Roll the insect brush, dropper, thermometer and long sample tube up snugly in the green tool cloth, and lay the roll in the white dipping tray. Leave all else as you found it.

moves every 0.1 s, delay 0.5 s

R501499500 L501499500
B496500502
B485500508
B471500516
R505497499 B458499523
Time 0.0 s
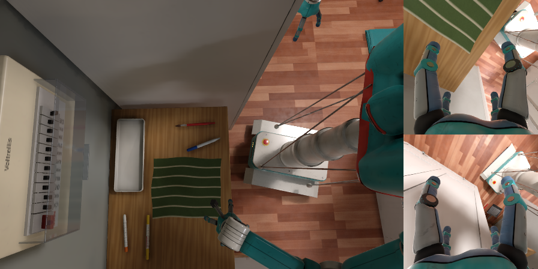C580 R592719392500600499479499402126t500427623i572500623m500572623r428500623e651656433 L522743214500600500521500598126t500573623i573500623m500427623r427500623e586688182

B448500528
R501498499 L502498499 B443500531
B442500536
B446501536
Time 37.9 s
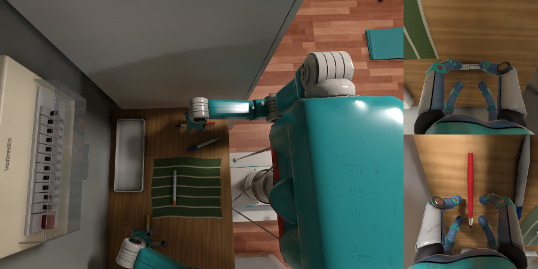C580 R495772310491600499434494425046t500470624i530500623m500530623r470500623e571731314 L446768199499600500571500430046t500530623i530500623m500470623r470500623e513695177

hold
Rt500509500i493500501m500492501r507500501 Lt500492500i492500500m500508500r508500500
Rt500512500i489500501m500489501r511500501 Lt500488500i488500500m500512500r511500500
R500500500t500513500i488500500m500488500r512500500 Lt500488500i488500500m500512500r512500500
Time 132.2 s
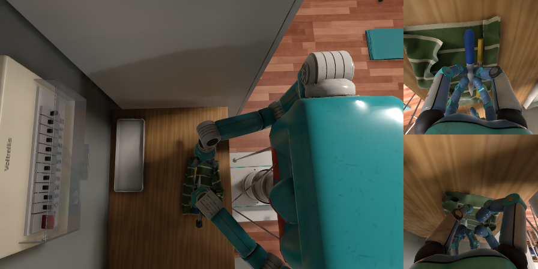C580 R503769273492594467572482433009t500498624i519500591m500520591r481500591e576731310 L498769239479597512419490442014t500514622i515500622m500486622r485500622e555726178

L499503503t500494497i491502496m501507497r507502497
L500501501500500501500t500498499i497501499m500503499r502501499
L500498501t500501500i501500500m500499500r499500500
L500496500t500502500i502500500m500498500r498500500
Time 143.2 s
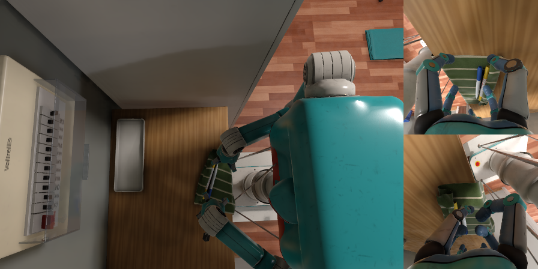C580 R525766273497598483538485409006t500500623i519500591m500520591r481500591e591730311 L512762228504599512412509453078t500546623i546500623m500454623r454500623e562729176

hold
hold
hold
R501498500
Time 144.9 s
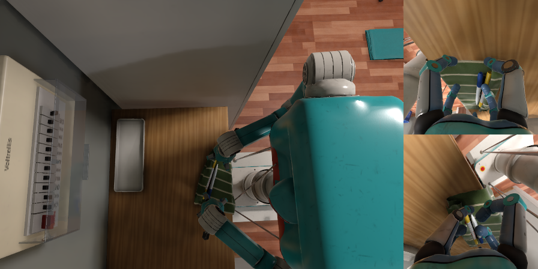C580 R522770276495599490522492403006t500500623i519500591m500520591r481500591e588731312 L512768228504599512412509453064t500539623i539500623m500461623r461500623e563729175

R500503500 L501508498t500495500i495500500m500505500r503500501
Lt500495500i495500500m500505500r503500502
Lt500495500i495500500m500505500
R498500500 L501507497497499498500t500495500i495500500m500506500
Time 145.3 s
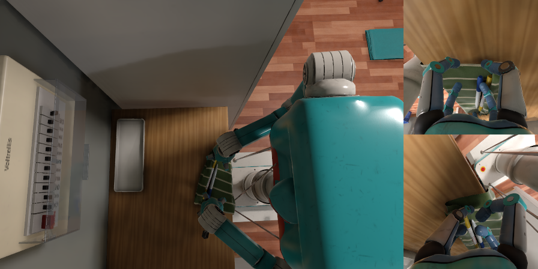C580 R522774276495599491522492403006t500500623i519500591m500520591r481500591e588731313 L511772228503599513412509453052t500532623i534500623m500466623r466500622e563729175

R496500500500499500500t500498501 L500507496497498498500t500495500i494500500m500506500r496500502
R492500499500498500500 L498507495t500495500i494500500m500506500
R489500498500498500500t500497502 L496507495498497498500t500495500i494500500m500506500
R488499498500498500500t500496502 L494507494498496499500t500495500i494500500m500506500r497500503
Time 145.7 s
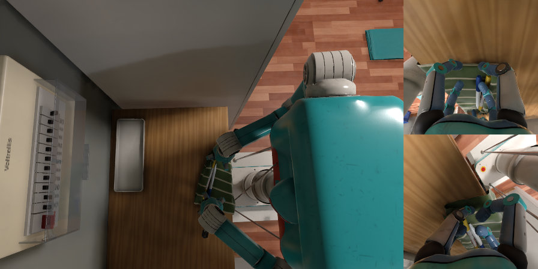C580 R522775276495599490522492403005t500501623i519500591m500520591r481500591e589731313 L511772229502599514412509454041t500526623i528500623m500472623r470500621e563729174

R488499498500497500500t500495503 L494503496498497499500t500495500i494500500m500506500r498500501
R487499499500497500500t500495503 L493501497498497499500t500497501i497500501m500506500
R486499499500497500500t500495503 L492501498499497500500t500497501i497500501m500506500
R487499498500497500500t500495503 L492500497500497500500t500497501i497500501m500506499e499499504
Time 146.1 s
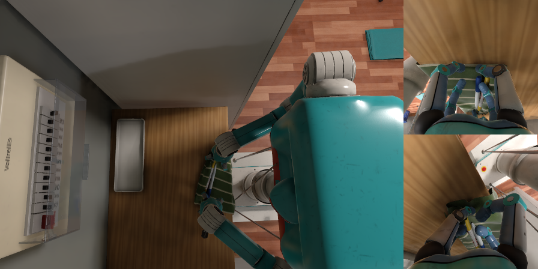C580 R520775276495599490524492403004t500502622i519500591m500520591r481500591e587731313 L510772229502599514413509452028t500520623i522500623m500479623r466500621e563729175

R488500498501497501500 L493500497500497500500t500497501i497500501m500506499
R490500498501497501500t500495502e491500496 L494500498500497500500t500497501i497500501m500506500
R491500499 L494500498t500497501i497500501m500505500
R493500499500499500500 L494500498500499500500t500496500i496500500m500505500
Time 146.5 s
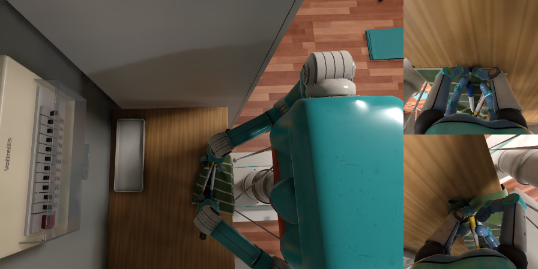C580 R515775275496599490528492404005t500501622i519500591m500520591r481500591e581731313 L507774227503599512415509447013t500512622i513500622m500485624r464500623e561729175

R495500500500499500500t500495503 L496500498500499500500t500501500i495500500m500507501
R497500500 L498501499i499500499m500508501
Li500500499m500509499
Lt500493497i493500496m500508494r506500499
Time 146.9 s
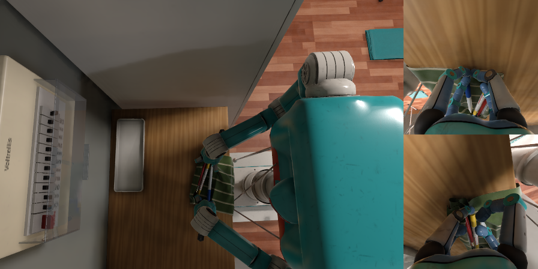C580 R510775274495599491532493405006t500500623i519500591m500520591r481500591e577731312 L505773226503599513418509444003t500508623i509500623m500491624r464500623e560728176

Lt500489495i487500493m500513489r512500497
Lt500487493i482500490m500517486r516500496
Li485500491m500517488
hold
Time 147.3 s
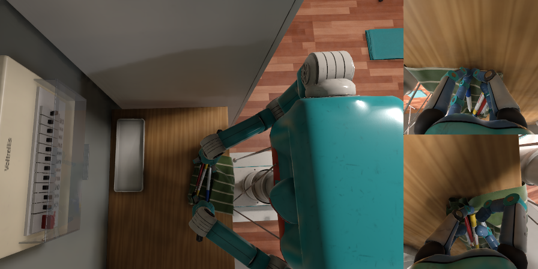C580 R509775274495599490533493406006t500500623i519500591m500520591r481500591e575731312 L503773226503599513418509443000t500509624i509500624m500496626r464500623e559728176

Lt500490495i485500492m500516491r502500500
hold
Lt500489494i484500491m500518491
Lt500488494i483500491m500519491r501500500
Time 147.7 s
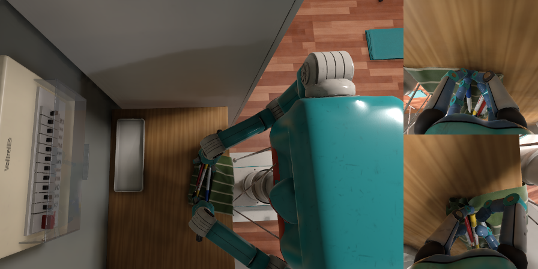C580 R508775274495599490533492406006t500500623i519500591m500520591r481500591e575731312 L503774226503599513418510443000t500505622i506500622m500498623r476500620e559728176

Lt500488493
Lt500487493i482500490m500520490
Lr501500500
Li481500489m500520489
Lt500486492r501500500
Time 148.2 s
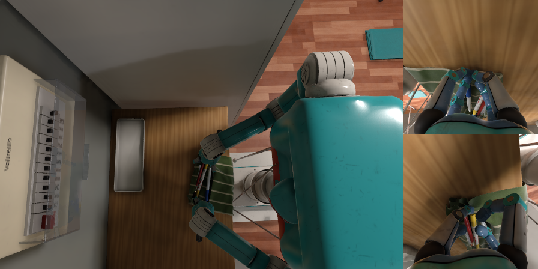C580 R508775274495599490533493406006t500500623i519500591m500520591r481500591e575731312 L503773226502599513418509443000t500506623i508500623m500497625r480500620e559728176

R499500500 L501501500
R499497500 L501498500
R500493501 L501494500
R500489501 L501489500m500521488
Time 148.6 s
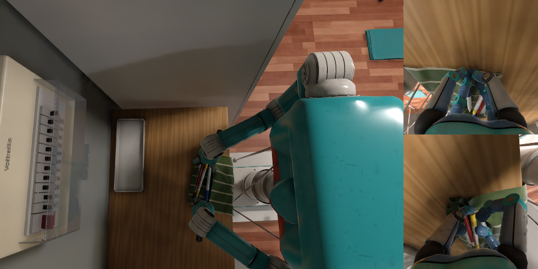C580 R508775274495599490533493406006t500500623i519500591m500520591r481500591e575731312 L503773226502599513418509443000t500506624i508500624m500498626r481500619e559728176

R500486500t500502499 L500486500t500487493i482500490m500519490
R500483500t500504498 L500484500t500497496i492500494m500507495r499500501
R500482500 L495484501499499502500t500503498i501500497m500495497r504500503
R500483500 L486485505497498505500t500514499i514500499m500480499r496500504
R500486500 L477487509496498508500t500519500i520500500m500474498r490500503
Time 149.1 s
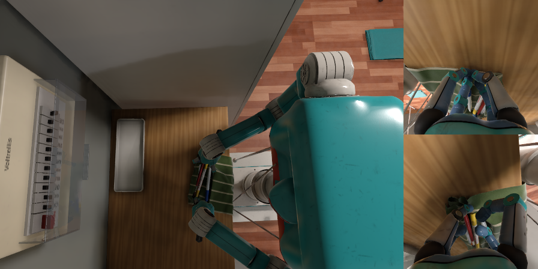C580 R508774274495599491533493406010t500496625i519500591m500520591r481500591e574731312 L503772226503599513418509443000t500506624i508500624m500498626r481500619e559728176

R500490500 L471490511495498510500t500518500m500477499r490500501
R500494500 L470491511495498510500i511500500
L476492510496498508500
R500498500 L484494508497498506500
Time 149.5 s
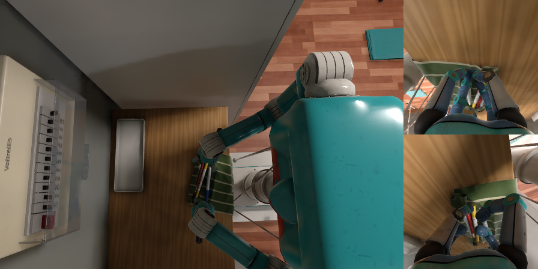C580 R508767275495599491533493406007t500499624i519500591m500520591r481500591e573731312 L502767226501599512418508443000t500508623i509500624m500498626r481500621e558728176

hold
hold
hold
hold
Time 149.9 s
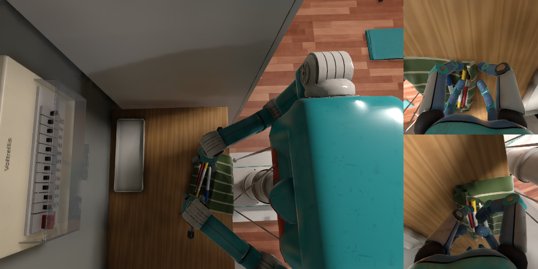C580 R508763275495599491533493406007t500499624i519500591m500520591r481500591e572731311 L491763230488599505420494440040t500527623i527500623m500474623r473500623e550724180

hold
hold
L501499500
hold
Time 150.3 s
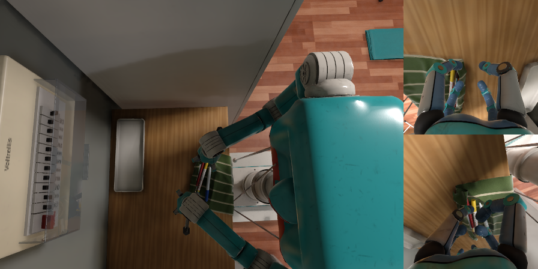C580 R508763275495599491533493406007t500499624i519500591m500520591r481500591e572731311 L486762232483598503422488439044t500529623i529500623m500471623r472500623e547723182

hold
L501498500
R497498500501497501500e499500497
R487498500503492504500e492499494
R474498499507485507500e484498493
R467497499509480509500e479497491
R470496499509481508500e481496492
R480496500506488505500e487497495 Le502500503
R492497500503495502500e495499498
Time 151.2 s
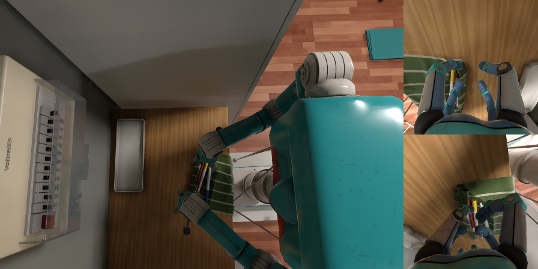C580 R507763275494599491536494407007t500499624i519500591m500520591r481500591e571731311 L487762232483598503422488439044t500529623i529500623m500471623r472500623e547723182

R499498500501499501500
hold
hold
Ri500500501m500500501
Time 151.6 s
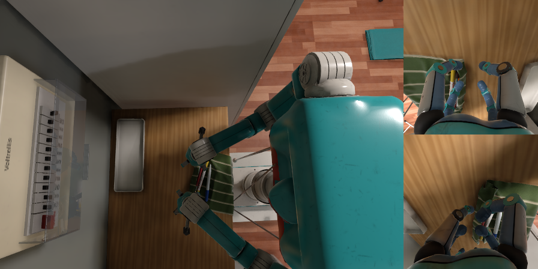C580 R494763275485599501558510419007t500499624i519500591m500520591r481500591e564730308 L486762232483598503422488439044t500529623i529500623m500471623r472500623e547723182

Rt500488504i504500511m500503511r496500511
Rt500465508i519500528m500519528r481500528
Rt500442503i541500531m500541531r459500531
Rt500446497i548500520m500548520r452500520
Rt500463493
